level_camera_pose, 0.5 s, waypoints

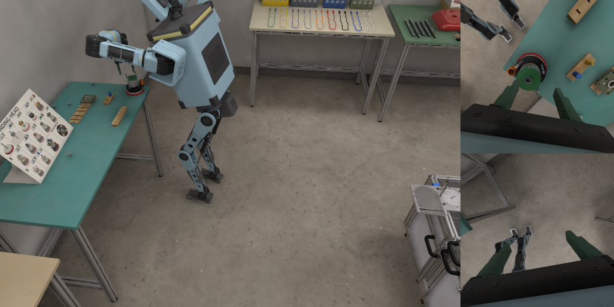R -423 1115 2234, 0 100 -1, 34 1 94, 110. L -650 1139 1910, 0 100 -1, -95 0 -32, 68. Base. Camera 2107, -1 70 72, 100 2 0
R394779809500600499534501594110 L337785727500600499405500468068 B500500500

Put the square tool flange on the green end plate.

R394779808 L302793713500600500400500493090
